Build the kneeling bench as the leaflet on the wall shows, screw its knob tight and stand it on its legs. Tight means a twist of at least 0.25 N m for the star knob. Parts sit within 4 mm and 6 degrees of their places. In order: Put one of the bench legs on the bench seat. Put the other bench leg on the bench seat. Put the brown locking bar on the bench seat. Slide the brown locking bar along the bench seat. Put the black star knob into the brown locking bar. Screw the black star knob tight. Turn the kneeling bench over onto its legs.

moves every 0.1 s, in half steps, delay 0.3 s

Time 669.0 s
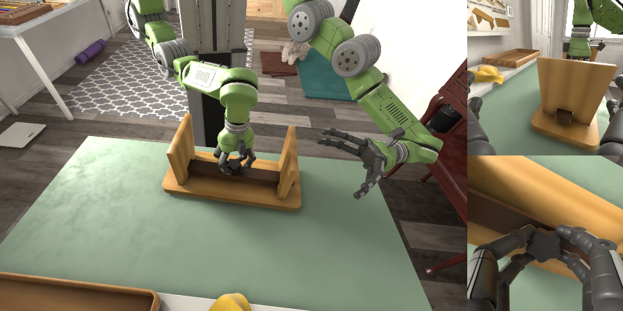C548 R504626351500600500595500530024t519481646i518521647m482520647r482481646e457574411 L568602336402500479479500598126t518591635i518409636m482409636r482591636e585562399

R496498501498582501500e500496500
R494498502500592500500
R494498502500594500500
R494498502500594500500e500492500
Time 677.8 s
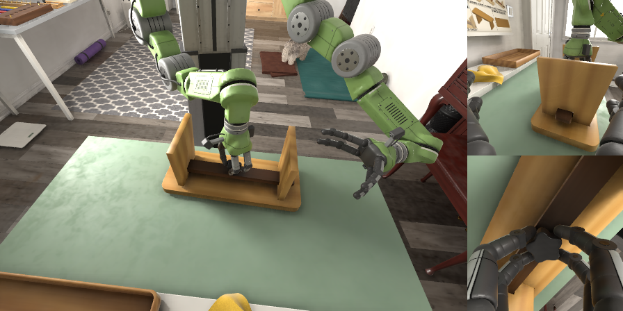C548 R504627351500600500462500592021t519482645i518519645m482521646r482480645e458584410 L568602336402500479479500598126t518591635i518409636m482409636r482591636e585562399

R498496501499574498500
R498496501500554500500
R498496501500530500500
hold
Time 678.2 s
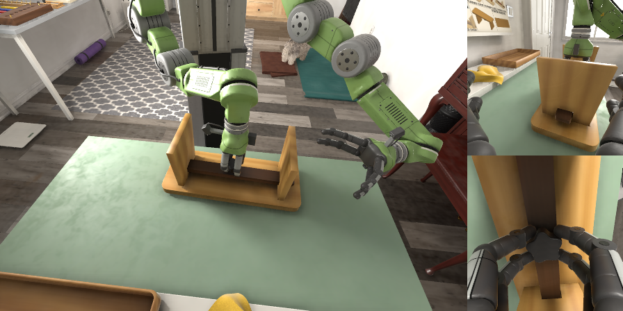C548 R504627351500600500530500595021t519482645i518519645m482521646r482480645e458581411 L568602336402500479479500598126t518591635i518409636m482409636r482591636e585562399

hold
hold
hold
hold
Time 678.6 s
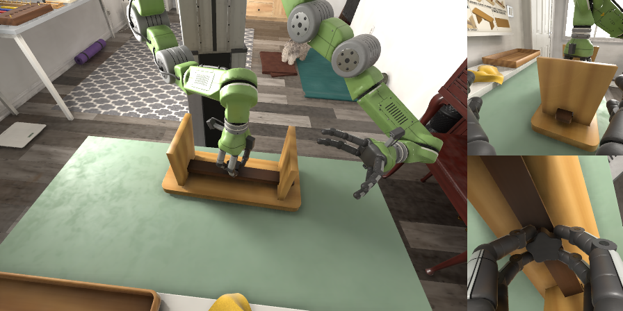C548 R504627351500600500553500585021t519482645i518519645m482521646r482480645e458579411 L568602336402500479479500598126t518591635i518409636m482409636r482591636e585562399

R497494499
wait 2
R498494501500520500500
R498494501500542500500
R498494501500566500500
R498494501500584500500
R498494501498594501500
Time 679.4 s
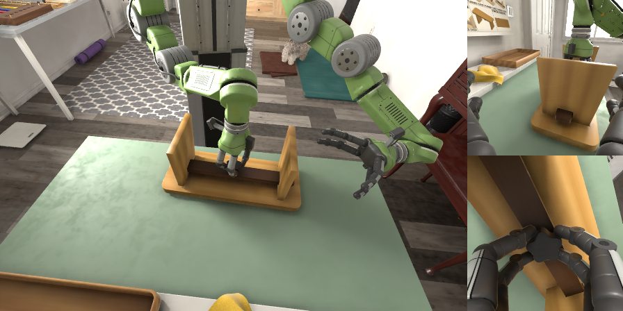C548 R504627351500600500557500582021t519482645i518519645m482521646r482480645e458579411 L568602336402500479479500598126t518591635i518409636m482409636r482591636e585562399

R498494501498594501500
R496494501499594498500
R496494501499594498500e499490498
R496494501500594500500
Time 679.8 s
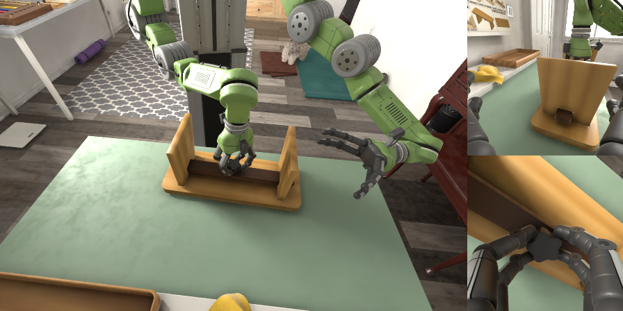C548 R504627351499600500593501538021t519482645i518519645m482521646r482480645e457576411 L568602336402500479479500598126t518591635i518409636m482409636r482591636e585562399

R498494501500592500500
R496494501500574500500
R496494501498554501500
R496494501498530501500
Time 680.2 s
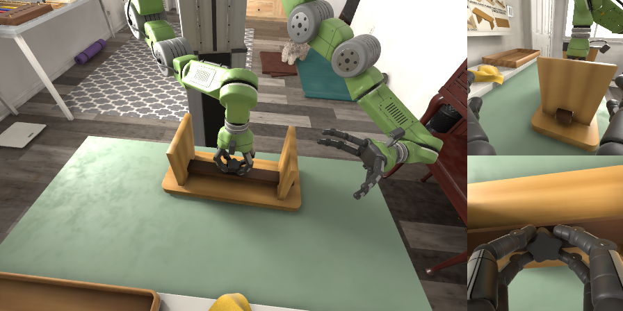C548 R504627351500600500595501469020t519482645i518519645m482521646r482480645e457573411 L568602336402500479479500598126t518591635i518409636m482409636r482591636e585562399

hold
hold
R496494501499518498500
R496494501499540498500e501504497
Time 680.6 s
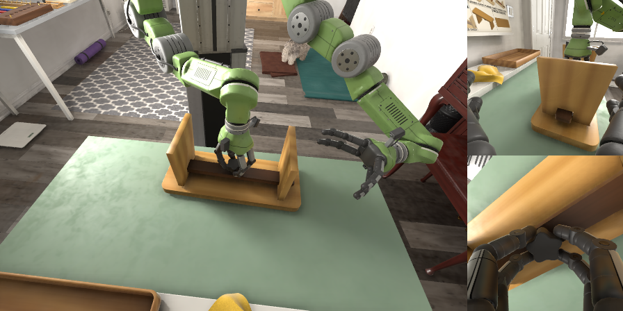C548 R504627351499600500575501434020t519482645i518519645m482521646r482480645e457571412 L568602336402500479479500598126t518591635i518409636m482409636r482591636e585562399

R496494501500566500500
R498494501500584500500e504500494
R496494501500592500500i501488496r501517494e503500497
R497494503500594500500e501502497
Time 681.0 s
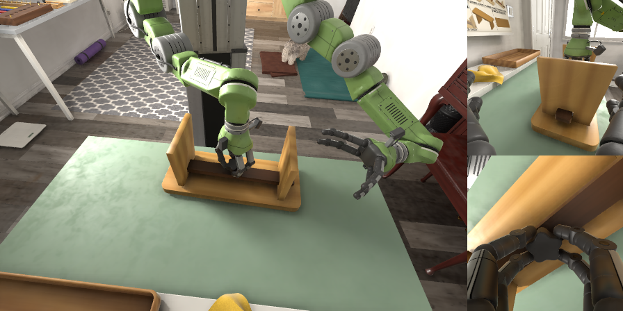C548 R504627351500600500564500423020t519482645i518519645m482521646r482480645e457571412 L568602336402500479479500598126t518591635i518409636m482409636r482591636e585563399

R497496503500594500500i501488495m501482493r501517493e501500497
R497496503498594501500
R497494503498594501500
R499494503500592500500
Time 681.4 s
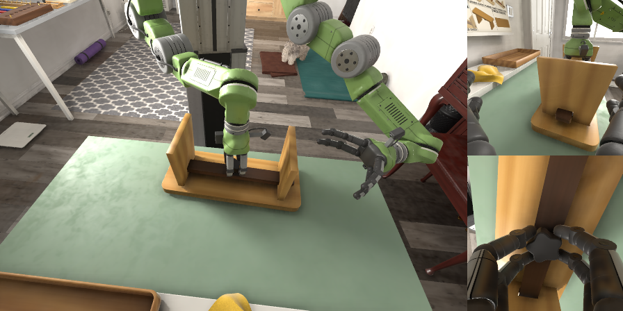C548 R504627350500600500504500400020t519482645i518519645m482521646r482480645e457571412 L568602336402500479479500598126t518591635i518409636m482409636r482591636e585563399

R499496503499576498500
R499494503499556498500
R499494503500530500500
hold
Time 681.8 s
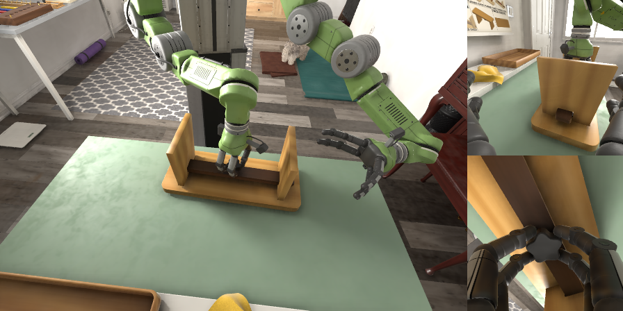C548 R504627350500600500440500420020t519482645i518518645m482521646r482480645e457569412 L568602336402500479479500598126t518591635i518409636m482409636r482591636e585563399

hold
Rt499511495i501484494m501477490r501521491
R499494503500504500500t499521490i501471486m501464482r501533483
R499494503500506500500t499524487i501466481m501460476r501538477
